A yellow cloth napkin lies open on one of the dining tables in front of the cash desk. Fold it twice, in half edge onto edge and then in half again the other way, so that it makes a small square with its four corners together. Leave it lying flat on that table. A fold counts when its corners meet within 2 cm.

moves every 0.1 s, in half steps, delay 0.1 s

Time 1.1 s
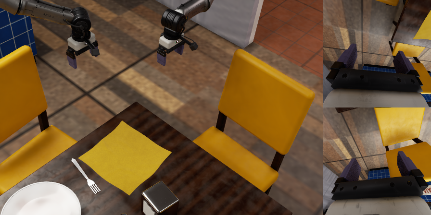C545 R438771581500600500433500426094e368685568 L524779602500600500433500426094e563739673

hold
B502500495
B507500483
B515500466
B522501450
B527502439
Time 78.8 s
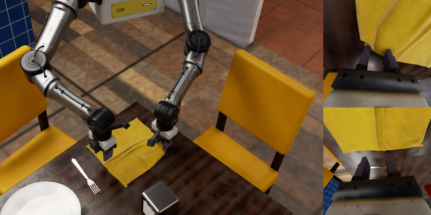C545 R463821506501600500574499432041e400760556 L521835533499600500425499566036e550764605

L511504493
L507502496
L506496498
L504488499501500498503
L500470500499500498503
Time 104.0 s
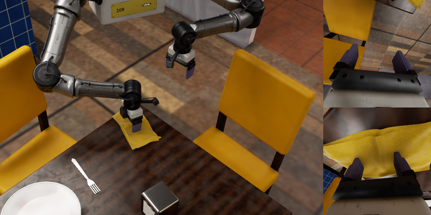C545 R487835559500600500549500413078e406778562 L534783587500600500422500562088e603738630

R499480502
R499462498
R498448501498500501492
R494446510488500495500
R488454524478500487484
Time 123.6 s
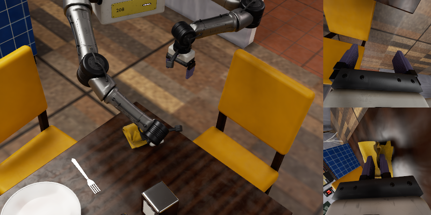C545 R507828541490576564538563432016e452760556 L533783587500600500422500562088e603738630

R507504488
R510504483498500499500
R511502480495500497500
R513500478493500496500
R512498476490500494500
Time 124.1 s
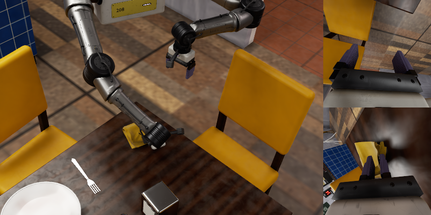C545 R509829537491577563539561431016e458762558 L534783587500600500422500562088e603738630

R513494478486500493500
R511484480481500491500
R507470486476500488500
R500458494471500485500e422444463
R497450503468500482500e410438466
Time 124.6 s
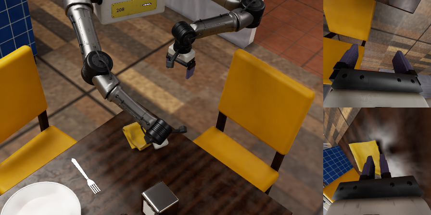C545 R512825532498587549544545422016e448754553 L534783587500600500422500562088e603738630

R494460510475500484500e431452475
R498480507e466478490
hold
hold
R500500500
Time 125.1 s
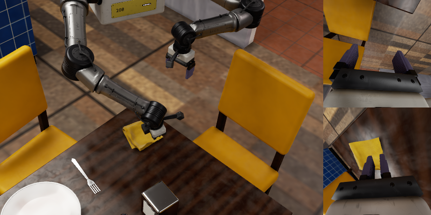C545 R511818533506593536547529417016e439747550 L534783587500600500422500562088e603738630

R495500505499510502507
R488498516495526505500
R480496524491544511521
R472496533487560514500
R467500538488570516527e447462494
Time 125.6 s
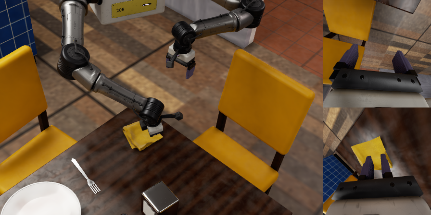C545 R508817537508595529524527407030e431744548 L534783587500600500422500562088e603738630

R465504540488576516500e455462496
R465508540486576516523e470470498
R465514540486576516500e481472499
R465522540488576516519
R463526541488576516500
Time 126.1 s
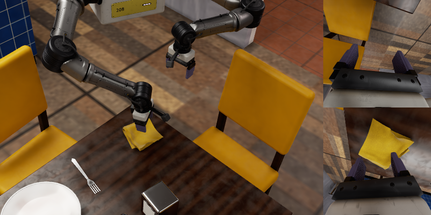C545 R499820548508599510456512411071e423736548 L534783587500600500422500562088e603738630

R468524536490566515511
R476520525491550513500
R486520516496532507500
R494526508499516502500
R497528503500508500500
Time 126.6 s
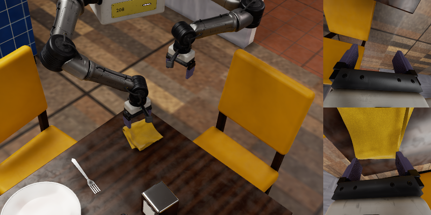C545 R493826555500600501420500440086e423738548 L534783587500600500422500562088e603738630

R497524503500508500500
R497522505500510500500e506508500
R499522504500510500500
R499518502500510500500
R499516502
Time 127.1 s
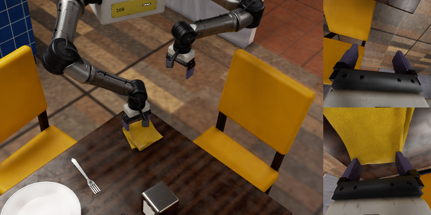C545 R492832556500600501415500447086e424741548 L534783587500600500422500562088e603738630

R498512501500504500500
R500508500
R500502500
R500494500
R500480500
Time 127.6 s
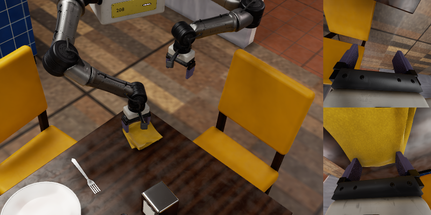C545 R492834556500600501414500450086e425742548 L534783587500600500422500562088e603738630

R500462500
R509446494500504500490
R521434480500512500484
R523444479500514500500e508464498
R513472488e510480499
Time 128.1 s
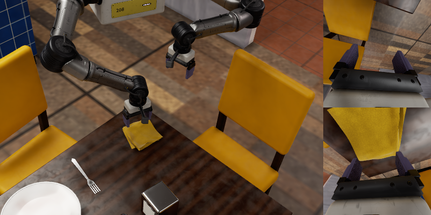C545 R494822553500600500411500454079e424734548 L533783587500600500422500562088e603738630

hold
hold
R500500500500502500500
hold
R500500500500500500500
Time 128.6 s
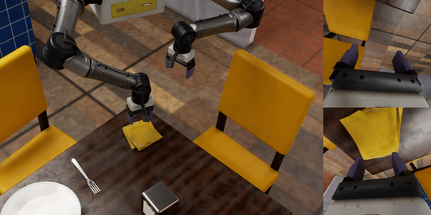C545 R495820553500600500410500457070e424734548 L533783587500600500422500562088e603738630

hold
hold
hold
R501500479500510500494
R499500457500524500483
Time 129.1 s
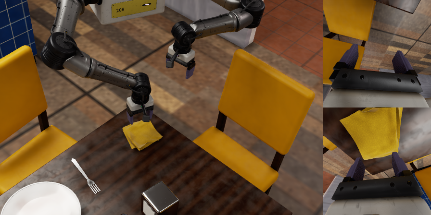C545 R495820553500600501410500457070e424734548 L534783587500600500422500562088e603738630

R498506432500536500500
R496512418500544500472
R497524412500548500500
R498532416500546500482e519524501
R498532432498538501500
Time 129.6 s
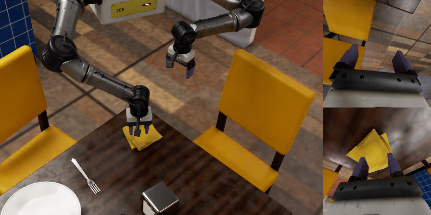C545 R495824533500600501400500493041e425739548 L533783587500600500422500562088e603738630

R500524452498526501500
R500514475500514500500
hold
hold
hold
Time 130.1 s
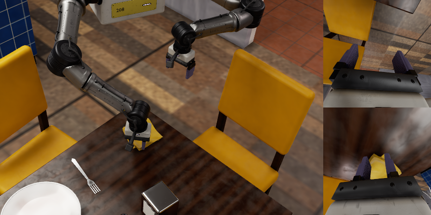C545 R495828524500600501400500509037e428742548 L533783587500600500422500562088e603738630

R499514496
R498530494
R499532496
R500526500
R500518500
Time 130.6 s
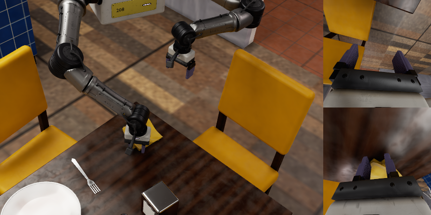C545 R495834523500600501400500509037e429746549 L534783587500600500422500562088e603738630

R500512500
R500506500
hold
R500502500498500501495
hold
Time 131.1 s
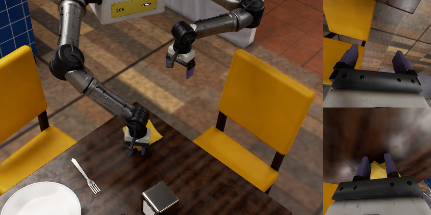C545 R495835523500600500400500509037e429747549 L533783587500600500422500562088e603738630

R500502500500500500500
hold
hold
hold
R499502502500500500495
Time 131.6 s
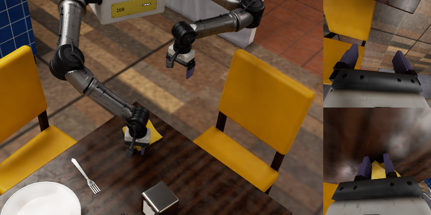C545 R495835523500600501400500509032e430747549 L534783587500600500422500562088e603738630

R496502501
R496502501500500500495
R494502502
R494502502
R494502502
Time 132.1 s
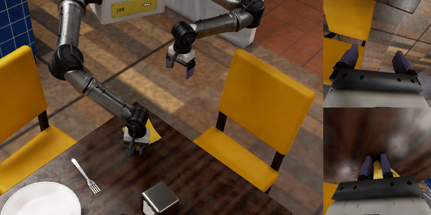C545 R494835523500600501400500509022e428747549 L534783587500600500422500562088e603738630

R494502502
R494502502
hold
R498500501
R498494501
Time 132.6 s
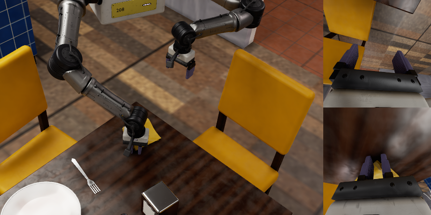C545 R493835524500600501400500509022e428747549 L534783587500600500422500562088e603738630

R498482499
R499468498
R500456494e493470496
R499450490e493468496
R500466492e495478497
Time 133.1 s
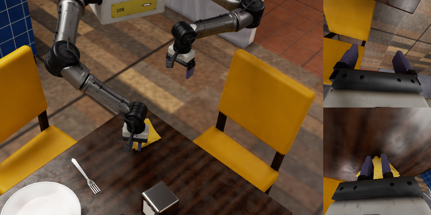C545 R493826523500600500400500509022e426741548 L534783587500600500422500562088e603738630

hold
hold
hold
R496496516500488500500
R492492533500474500500
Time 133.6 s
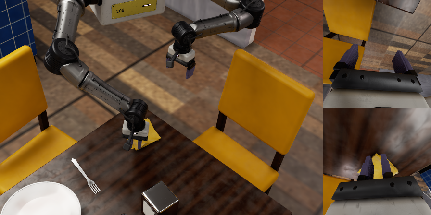C545 R493825523500600501400500506022e425740548 L534783587500600500422500562088e603738630

R489492553500462500500
R487496568500454500500
R486504572500450500500e482490501
R488512570500450500500e490494501
R490516555500460500500e490500501
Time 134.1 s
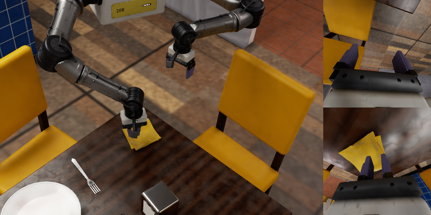C545 R489825540500600500406500465022e419737548 L533783587500600500422500562088e603738630

R492516539500472500500e498506501
R495522520500486500500
R498530507
R496534501
R496526501
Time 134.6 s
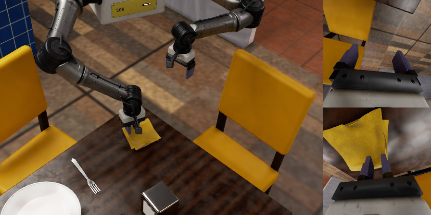C545 R488831545500600500412500453022e419740548 L534784587500600500422500562088e603738630

R496520501
R498514501
R500508500
R500502500
R500492500
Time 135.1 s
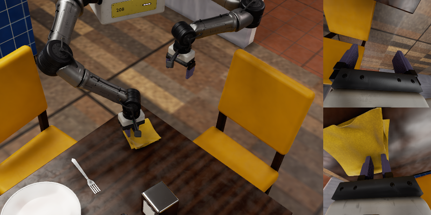C545 R487835546500600500411500454022e420742548 L534783587500600500422500562088e603738630

R498480501500500500518
R498458501
R496444501e485462498
R498460501
R498486501
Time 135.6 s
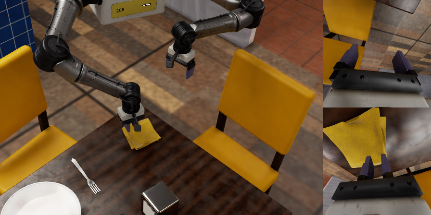C545 R487825546500600500411500453031e417736548 L533784587500600500422500562088e603738630

hold
hold
hold
hold
R489456499500500500522
R477412498500500500535
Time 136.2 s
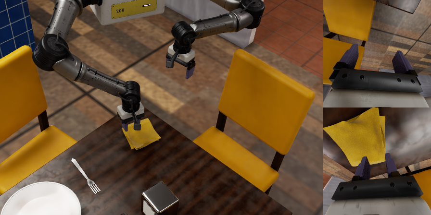C545 R486824546500600500411500453040e415734548 L534783587500600500422500562088e603738630

R462396492e445436511
R456406491
R461426492
R467450494
R481476497
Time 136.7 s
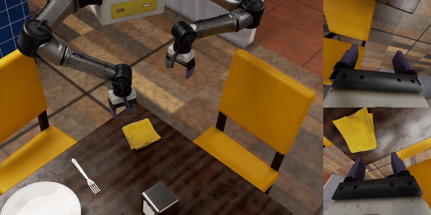C545 R477801544500600500411500454075e401722552 L533783587500600500422500562088e603738630

R493492498
hold
hold
hold
hold
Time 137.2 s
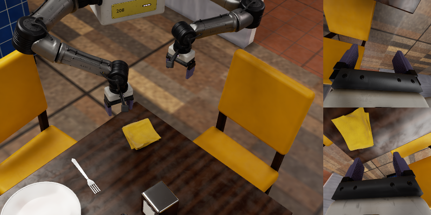C545 R475799544500600500411500453075e400722552 L534783587500600500422500562088e603738630

hold
hold
hold
hold
hold
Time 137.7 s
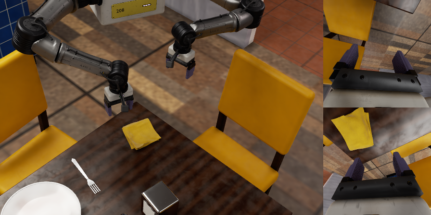C545 R475799544500600500411500454075e400722552 L534783587500600500422500562088e603738630

hold
hold
hold
hold
hold
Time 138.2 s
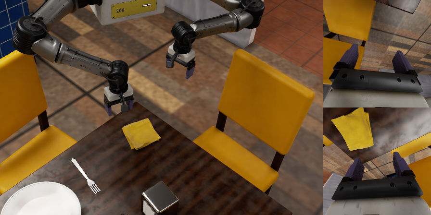C545 R475799544500600500411500454075e400722552 L533783587500600500422500562088e603738630

done
